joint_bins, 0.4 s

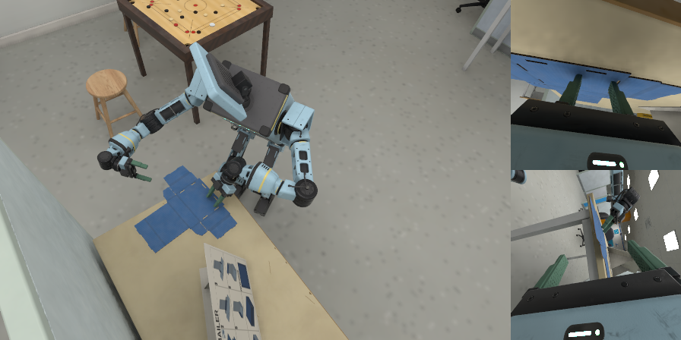R joints 84 41 -31 56 136 -105 5, 562 -286 856, -22 97 -7, 0 7 100, 110. L joints 120 36 -83 125 -127 78 -114, 532 66 868, 59 -26 -77, 41 91 0, 50. Torso joints 281. Base. Camera 1119 544 2251, -50 -23 -83, -48 88 4

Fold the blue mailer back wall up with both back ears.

141 105 107 113 135 132 119 255 128 128 128 128 128 128 128 116 128 128 128 128
